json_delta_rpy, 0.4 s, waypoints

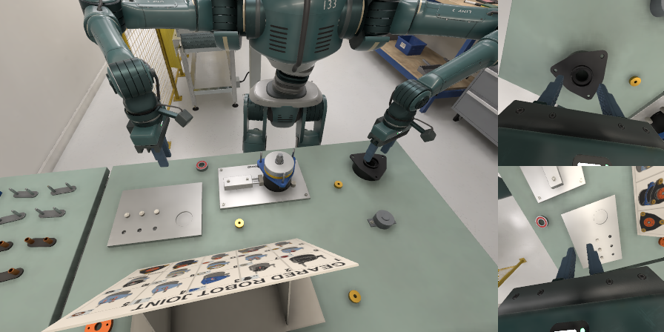R 450 -347 192, 1 0 -100, 100 7 1, 22. L 310 263 80, -1 1 -100, 49 -87 -1, 64. Base. Camera 825 -118 605, -65 -3 -76, -4 100 -1

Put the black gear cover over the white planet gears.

{"right": {"position": {"x": 0.4, "y": 0.3, "z": -0.5}}, "left": {"position": {"x": 0.8, "y": -0.7, "z": -32.9}, "rotation": {"roll": 0.3, "pitch": -0.7, "yaw": -0.1}}, "base": {"forward": 0.1, "left": 0.3, "turn_left": 0.0}}
